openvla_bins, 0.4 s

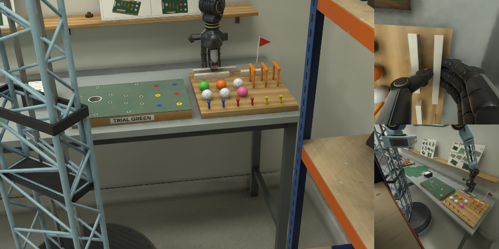R 110 -247 2043, 3 87 50, -12 -49 86, 12, tips 0 -18 175, 30 17 178, 0 18 177, -30 17 178. Base. Camera 832, -3 -87 -50

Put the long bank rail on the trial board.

125 112 119 128 128 128 1 128 128 128 128 128 128 128 128 128 128 128 128 128 128 128
